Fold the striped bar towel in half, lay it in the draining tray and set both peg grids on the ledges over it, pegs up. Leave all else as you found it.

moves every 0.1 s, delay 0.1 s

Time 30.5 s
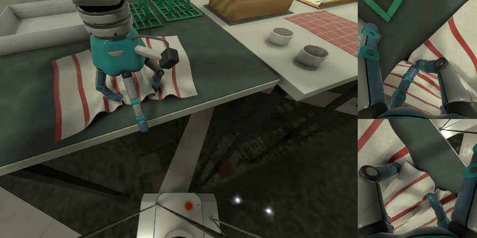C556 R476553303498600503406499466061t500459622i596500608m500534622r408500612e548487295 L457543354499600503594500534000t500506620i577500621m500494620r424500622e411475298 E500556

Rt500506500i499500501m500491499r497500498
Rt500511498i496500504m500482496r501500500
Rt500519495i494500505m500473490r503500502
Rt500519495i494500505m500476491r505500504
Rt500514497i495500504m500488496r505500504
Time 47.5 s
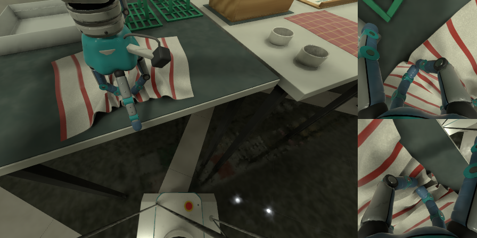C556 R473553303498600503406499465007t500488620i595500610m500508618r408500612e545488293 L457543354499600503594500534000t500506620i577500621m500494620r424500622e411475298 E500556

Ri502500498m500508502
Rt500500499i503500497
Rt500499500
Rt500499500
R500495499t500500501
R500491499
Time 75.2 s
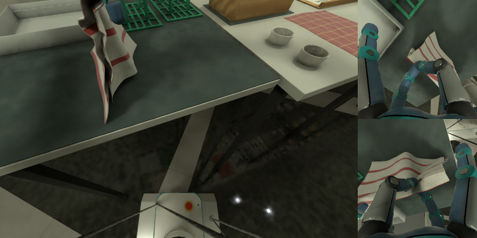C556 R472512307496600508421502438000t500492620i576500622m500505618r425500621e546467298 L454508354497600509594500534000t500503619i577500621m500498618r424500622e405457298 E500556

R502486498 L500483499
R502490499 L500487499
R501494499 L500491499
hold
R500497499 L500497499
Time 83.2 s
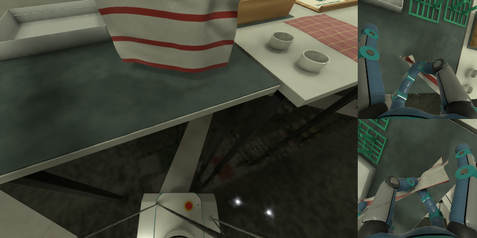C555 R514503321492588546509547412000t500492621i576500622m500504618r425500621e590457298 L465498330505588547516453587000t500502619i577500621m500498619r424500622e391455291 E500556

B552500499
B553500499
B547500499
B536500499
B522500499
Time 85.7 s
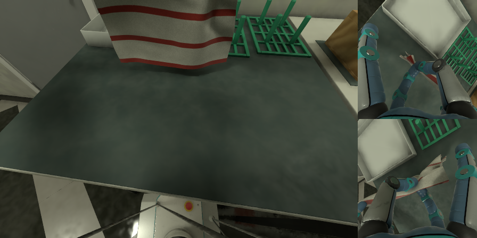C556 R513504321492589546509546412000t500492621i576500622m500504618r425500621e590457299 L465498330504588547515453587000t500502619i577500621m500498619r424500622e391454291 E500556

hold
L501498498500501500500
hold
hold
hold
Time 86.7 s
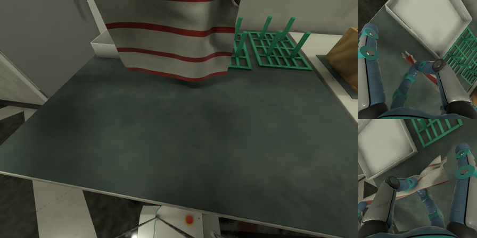C550 R515505319492588546508546412000t500492621i576500622m500504618r425500621e591459296 L466500329506588547517453587000t500502619i577500621m500498619r424500622e392456292 E501550

L502498499 E517390
E516403
R498498498500499500500 L498498498 E511433
L498499500
R499499501 L498499499500499500500
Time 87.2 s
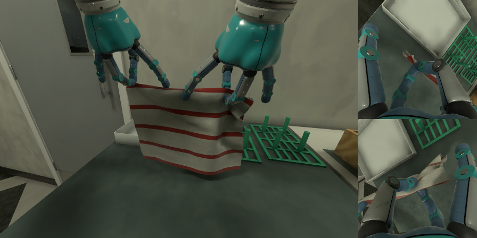C521 R522516314496589546501546411000t500492621i576500622m500504618r425500621e596469285 L474511327509588546524453585000t500502619i577500621m500498619r424500622e397467295 E505522

L499498498
hold
hold
hold
hold
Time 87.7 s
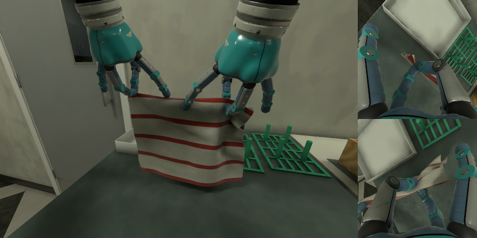C520 R522517314496589546501546411000t500492621i576500622m500504618r425500621e596470284 L474512327509588546524453585000t500502619i577500621m500498619r424500622e397468296 E506520

hold
hold
hold
hold
hold
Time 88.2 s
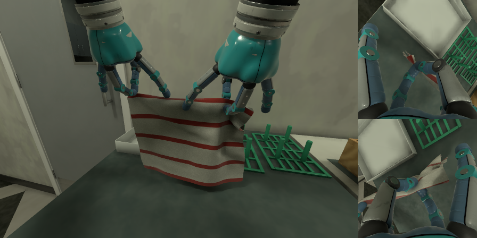C520 R522517314496589546501546411000t500492621i576500622m500504618r425500621e596470284 L474512327509588546524453585000t500502619i577500621m500498619r424500622e397468296 E506520

hold
hold
hold
hold
hold
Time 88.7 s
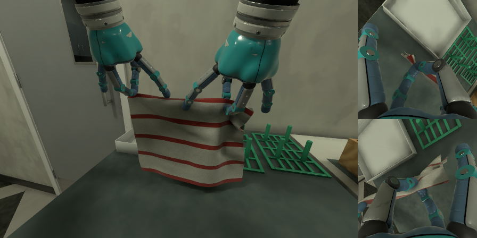C520 R522517314496589546501546411000t500492621i576500622m500504618r425500621e596470284 L474512327509588546524453585000t500502619i577500621m500498619r424500622e397468296 E506520

hold
hold
hold
hold
hold
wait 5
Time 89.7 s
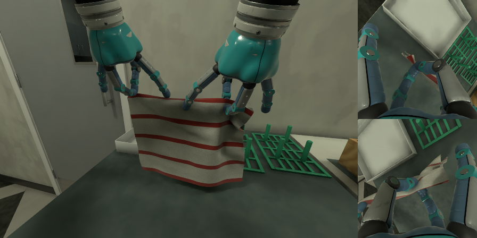C520 R522517314496589546501546411000t500492621i576500622m500504618r425500621e596470284 L474512327509588546524453585000t500502619i577500621m500498619r424500622e397468296 E506520

hold
hold
hold
hold
hold
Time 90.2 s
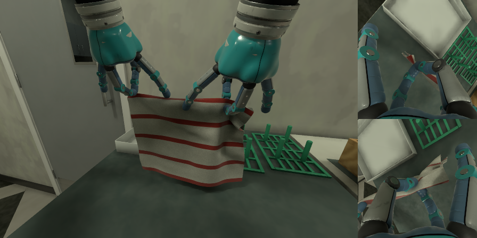C520 R522517314496589546501546411000t500492621i576500622m500504618r425500621e596470284 L474512327509588546524453585000t500502619i577500621m500498619r424500622e397468296 E506520

hold
hold
hold
hold
hold
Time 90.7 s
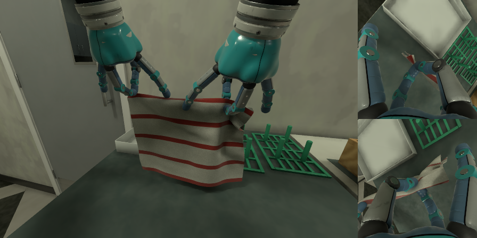C520 R522517314496589546501546411000t500492621i576500622m500504618r425500621e596470284 L474512327509588546524453585000t500502619i577500621m500498619r424500622e397468296 E506520

hold
hold
hold
hold
hold
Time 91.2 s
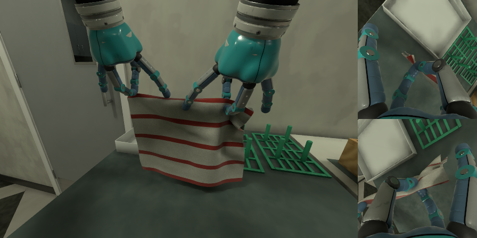C520 R522517314496589546501546411000t500492621i576500622m500504618r425500621e596470284 L474512327509588546524453585000t500502619i577500621m500498619r424500622e397468296 E506520

hold
hold
hold
hold
hold
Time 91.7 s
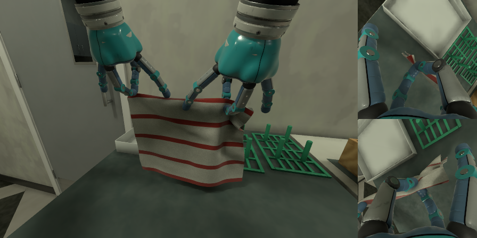C520 R522517314496589546501546411000t500492621i576500622m500504618r425500621e596470284 L474512327509588546524453585000t500502619i577500621m500498619r424500622e397468296 E506520

hold
hold
hold
hold
hold
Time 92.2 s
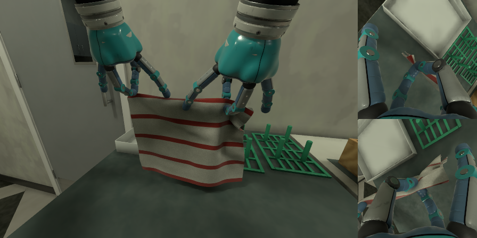C520 R522517314496589546501546411000t500492621i576500622m500504618r425500621e596470284 L474512327509588546524453585000t500502619i577500621m500498619r424500622e397468296 E506520

hold
B506500500
B514500500
R500499502 B516500500
B510500500
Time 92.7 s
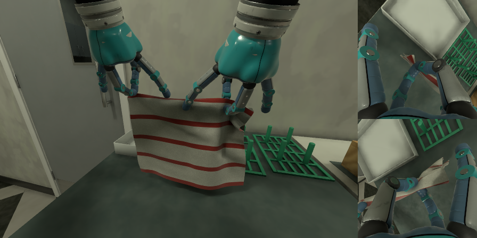C520 R522517314496589546501546411000t500492621i576500622m500504618r425500621e596470283 L474512327509588546524453585000t500502619i577500621m500498619r424500622e397468295 E506520

hold
hold
hold
hold
hold
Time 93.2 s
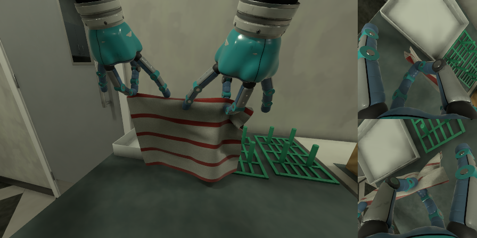C520 R522517314496589546501546411000t500492621i576500622m500504618r425500621e596470284 L474512327509588546524453585000t500502619i577500621m500498619r424500622e397468296 E506520

hold
hold
hold
hold
B500500500
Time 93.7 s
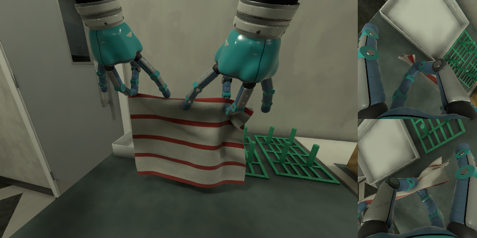C520 R522517314496589546501546411000t500492621i576500622m500504618r425500621e596470284 L474512327509588546524453585000t500502619i577500621m500498619r424500622e397468295 E506520

hold
R499497500 L499497500
R498496502501501499500 L499496502501501500500
R497494503 L497494503
R496493503501500500500 L496492503
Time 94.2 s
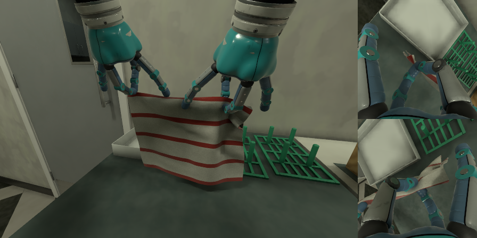C520 R521516314497588547500547412000t500492621i576500622m500504618r425500621e595470284 L474511328510588546524453585000t500502619i577500621m500498619r424500622e397468295 E506520

R496491503501499500500 L496491504501500499500
R496490504502499500500 L496491506
R496490506 L495490507501500499500
R495490508502499500500 L495489508502500499500
R495489510503499499500 L495489509
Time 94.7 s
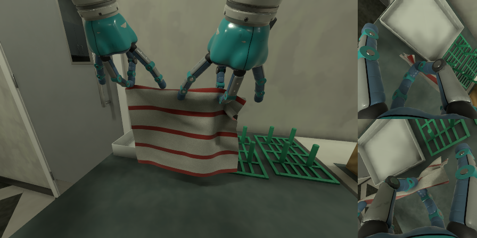C520 R519512318496587549501549413000t500492621i576500622m500504618r425500621e593468285 L472507331511587548524451584000t500502619i577500621m500498619r424500622e395466294 E506520

R495489512 L494489511502499499500
R494490514503500500500 L492489513502499499500
R493490516504499500500 L491490515503500499500
R493492517504499500500 L492492516503500499500
R492494517504499500500 L492495517503500499500
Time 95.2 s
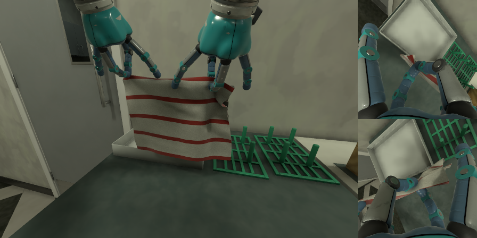C520 R516508326496584554503554416000t500492621i576500622m500504618r425500621e590465286 L468502339512585551522447582000t500502619i577500621m500498619r424500622e392465293 E506520

R492496518504499500500 L492497518503500499500
R491497519504499500500 L491498519504500499500
R491498521505500499500 L490499520504500498500
R490498522505500499500 L490499522504499498500
R490498523505499500500 L490498524505499498500
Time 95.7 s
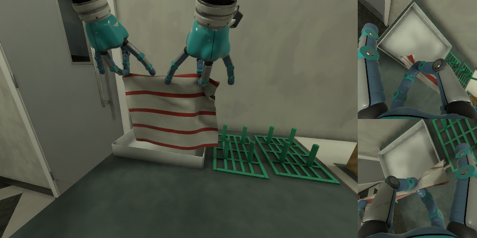C520 R511507337497580560504560420000t500492621i576500622m500504618r425500621e584465288 L463502350514581556521442579000t500502619i577500621m500498619r424500622e390466291 E506520

R491498524505499500500 L491498525505500499500
R492498525506499500500 L491498525505500499500
R493498525506500500500 L493498524505500498500
R495498525506500500500 L495498523505500498500
R497498524506499501500 L496498521505500499500
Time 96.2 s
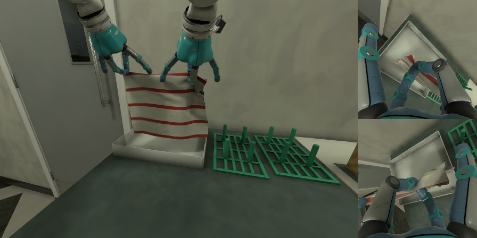C520 R507507351496574567505567426000t500492621i576500622m500504618r425500621e577467289 L459502364516576563519435573000t500502619i577500621m500498619r424500622e389469291 E506520

R499498522506499501500 L499499521505500499500
R501499521506499500500 L502500521505500498500
R503500521506499500500 L504501521505500499500e509503505
R504501521506500501500 L504502520505500499500
R504502521506500501500 L504502520506500499500
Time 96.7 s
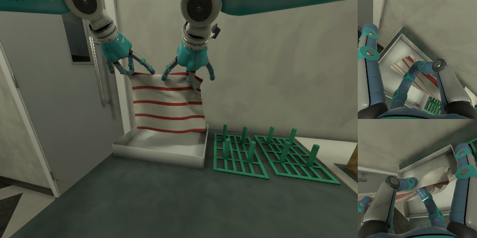C520 R507507364494567574505575434000t500492621i576500622m500504618r425500621e574469289 L459503376517570570517428568000t500502619i577500621m500498619r424500622e393472294 E506520

R503504521506499500500 L504505520505500498500
R503505521506499500500 L503505520505500498500
R505505521506499501500 L504505519505500499500
R505506520506499501500 L505506519505500499500
R503508518506499500500 L505507519505500499500
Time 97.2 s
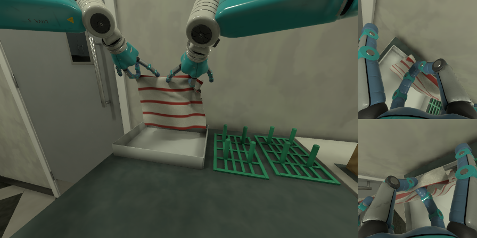C520 R509510377493557581505582443000t500492621i576500622m500504618r425500621e570474290 L461506389519562576515421560000t500503619i577500621m500498618r424500622e400477297 E506520

R503508517505500500500 L504507517505500499500r501500500
R504507517505500501500 L502507516505500499500
R499497496500500500500 L499497497500500500500t500502504i519500487m500497505r479500487
hold
L499493493t500500503m500498504
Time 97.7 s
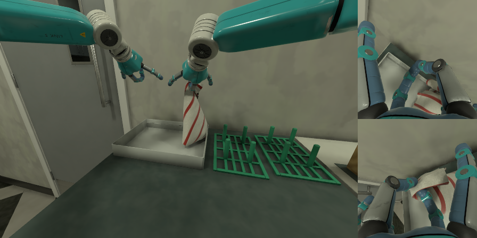C520 R509512381492554583505584446000t500492621i576500622m500504618r425500621e568477289 L462508393520559578515419557000t500505622i586500617m500497621r415500617e403479298 E506520

Lt500494496i505500496m500508495r495500496
Lt500482488i499500501m500524482r502500502
Lt500474479i496500504m500534468r505500504
Lt500474478i494500505m500534466r505500504
Li494500505m500533467r505500504
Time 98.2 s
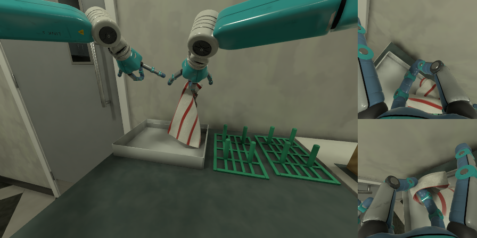C520 R510512381492555583505584446000t500492621i576500622m500504618r425500621e569476290 L462508393520559578515419557000t500504623i593500612m500499621r408500612e402479298 E506520

Li495500504r505500504
Li495500503m500532468r506500504
Li496500502r504500503
Li498500502r503500502
Li495500503r503500502
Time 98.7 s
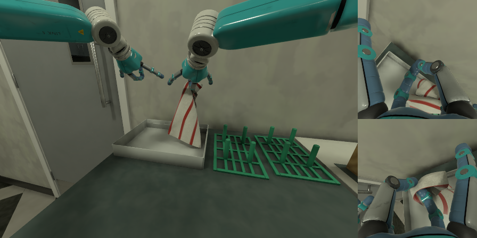C520 R510512381493555583505584446000t500492621i576500622m500504618r425500621e569476290 L462508393520559578515419557000t500504623i585500617m500499621r415500617e402479298 E506520

Li494500503r501500501
Li496500502
Li497500502
Li496500502
Li497500501
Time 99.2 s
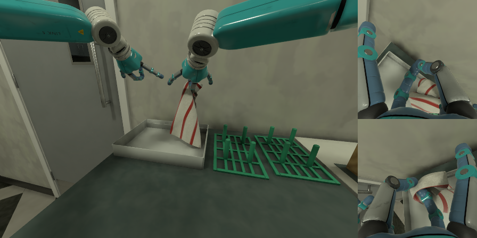C520 R510512381492555583505584446000t500492621i576500622m500504618r425500621e569476290 L462508393520559578515419557000t500504623i580500620m500499621r416500618e402479298 E506520

Li499500500
Li499500500r499500499
Li498500501
Li498500501
hold
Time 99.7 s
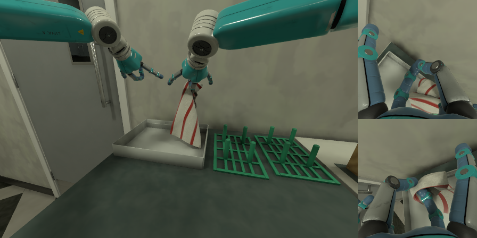C520 R510512381492555583505584446000t500492621i576500622m500504618r425500621e569476290 L462508393520559578515419557000t500504623i576500622m500499621r418500620e402479298 E506520

hold
hold
hold
hold
hold
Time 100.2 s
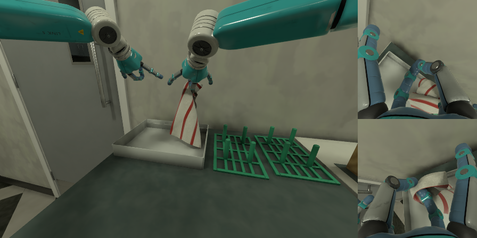C520 R510512381493555583505584446000t500492621i576500622m500504618r425500621e569476290 L462508393520559578515419557000t500504623i575500622m500499621r419500620e402479298 E506520

hold
hold
hold
hold
hold
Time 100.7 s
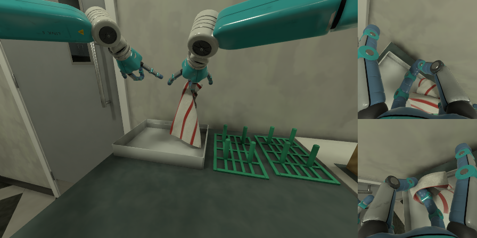C520 R510512381493555583505584446000t500492621i576500622m500504618r425500621e569476290 L462508393520559578515419557000t500504623i575500622m500499621r419500620e402479298 E506520

hold
hold
hold
hold
hold
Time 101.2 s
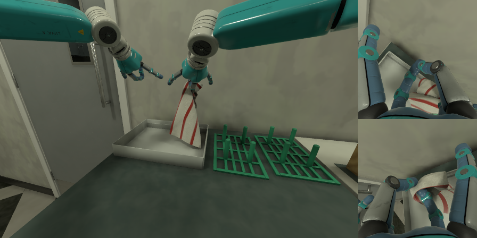C520 R510512381492555583505584446000t500492621i576500622m500504618r425500621e569476290 L462508393520559578515419557000t500504623i575500622m500499621r419500620e402479298 E506520

hold
hold
R500497499 L499498498499501500500
R500495499 L498498497498501500500t500476481i498500501m500529472
R500493499 L497498495498502500500t500482487i504500498m500522482r493500496
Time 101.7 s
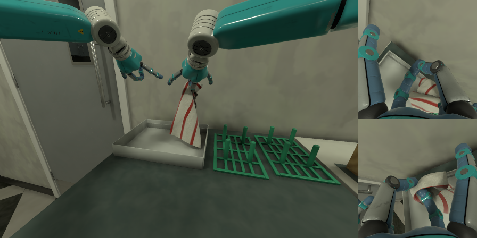C520 R510512381492555583505584446000t500492621i576500622m500504618r425500621e569476290 L462508392521560577515420558000t500504623i575500622m500499621r419500620e402478298 E506520

R500492499 L497499494498502500500t500494496i513500493m500506495r487500491
R500491498499500500500 L496499494497503499500t500506500i515500491m500491502r489500492
R500490498 L495498494496503499500t500505500m500492502
R500489498 L494497493496504499500t500508500i511500492m500489502
R500488498 L494497492495504499500t500504500m500494501
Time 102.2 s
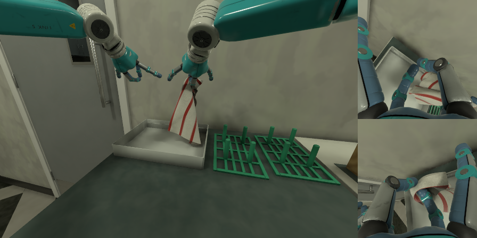C520 R510508381492555583505583445000t500492621i576500622m500504618r425500621e569474290 L460508390525564573517423562003t500509623i589500614m500493622r410500614e399477297 E506520

R500486497499500500500 L494498491494505498500t500507500i506500495m500491500r497500497
R499485497 L494498490494505498500t500504500m500495500
R499485497499500500500 L493498488494506498500t500508500m500491500r496500497
R499485496 L493498487493506498500t500504501m500495501
R499484495499500500500 L492498487492506497500t500509500m500490500
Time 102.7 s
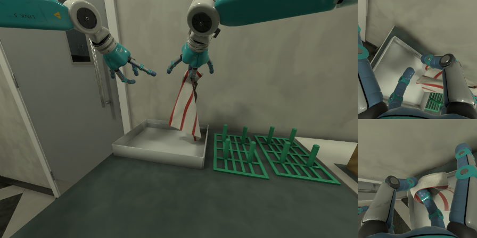C520 R509501379493557582505582443000t500492621i576500622m500504618r425500621e570470290 L456508384534571561522431569025t500519623i596500608m500481623r409500613e394476294 E506520

R499484494498500500500 L492498488492505496500t500504500m500495500r497500497
R500484493 L492498488492505496500t500510500m500489500r497500497
R500484492498500499500 L494499488491505496500t500504500m500496500r497500497
R500485492 L495500488491504496500t500510500m500489500
R500486492498500500500 L494500488492503495500t500504500m500496500r497500497
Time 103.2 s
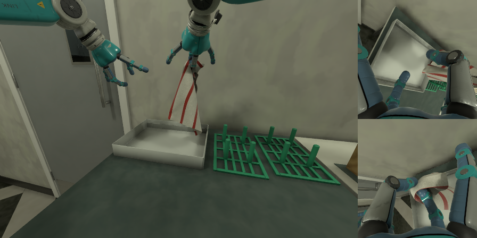C520 R509494377493559580506580441000t500492621i576500622m500504618r425500621e570466289 L453508378544576547523439576043t500528623i596500608m500472623r408500612e391476293 E506520

R500487491498500500500 L494499488492502494500t500511500m500489500
R499487491498500500500 L494499489492501494500t500503500m500496500
R498489491498500500500 L496500489493501494500t500508500m500491500
R498491491497501500500 L496501488493500494500t500503500m500496500
R498491490497501500500 L497502487492499493500t500506500m500494500
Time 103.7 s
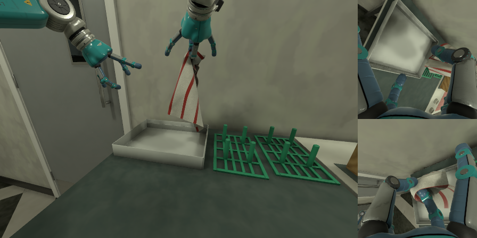C520 R509488372493563578506578438000t500492621i576500622m500504618r425500621e571462289 L451509372554577535520449583064t500539623i596500608m500462623r408500612e388478291 E506520

R498490488498500500500 L499503486492499493500
R499491487498500500500 L501504485492499493500
R499492486497500499500 L502505485492499493500t500502500m500498500
R498492483496500499500 L503506484492499492500
R498491481496500500500 L504506483492499492500m500498500
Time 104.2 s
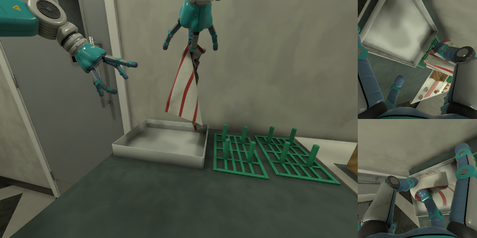C520 R508485366494567574506575434000t500492621i576500622m500504618r425500621e572459288 L451512364563574525512460591073t500543623i596500608m500457623r408500612e384481288 E506520

R498491479497500500500 L506507482491500492500t500501500
R498491479497501500500 L507508482491499491500t500501500
R497493479496501500500 L509509483491499491500m500499500
R496494479496500500500 L509509484491499492500t500501500m500499500
R498495480496500499500 L511509484491500492500
